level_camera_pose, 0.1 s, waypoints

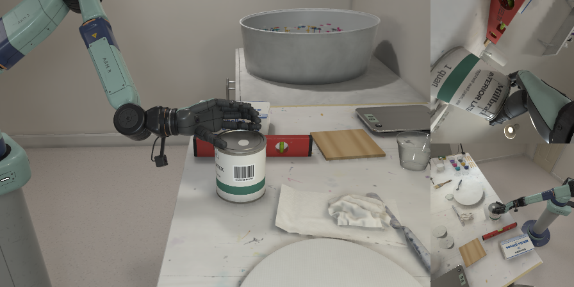R 32 364 763, 72 1 -70, 70 -5 72, 95, tips 13 -5 125, 20 106 124, 4 104 124, -12 102 120, -27 99 105. Camera 1260, -2 45 89, 100 4 0
R508591441572501430570495572095t500500500i500500500m500500500r500500500l500500500

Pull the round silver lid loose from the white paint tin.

R508592440572500430570494571096t501482493i501511494m500512495r500515495l499515490
